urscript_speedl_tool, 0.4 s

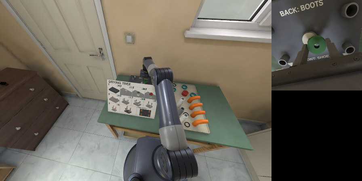R 98 651 665, 0 100 0, 99 0 -16, 47. Base. Head 10 51. Camera 769, 0 77 63, 100 0 0

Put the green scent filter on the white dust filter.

speedl(in_tool([0.006, -0.049, 0.023, 0.00, 0.00, 0.00]), a=5)
rq_move(170)
set_base([0.000, 0.000, 0.000])
set_head([0.00, 0.00])
